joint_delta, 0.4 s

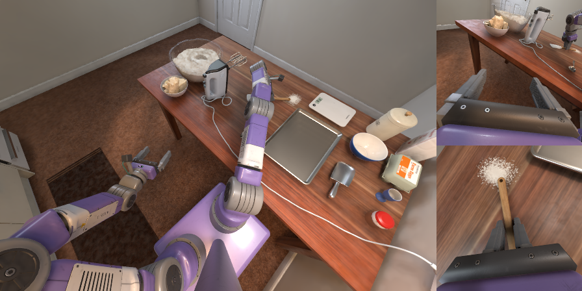R joints 53 53 2 33 131 -76 97, 298 -764 19, -38 -41 -83, -67 74 -6, 23. L joints -23 21 -11 142 128 43 10, 406 -51 100, 50 -78 -37, -83 -55 5, 94. Torso joints 20. Camera 17 -44 691, 35 -33 -88, -69 -72 0

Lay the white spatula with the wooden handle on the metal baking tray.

R502496500509499511502478
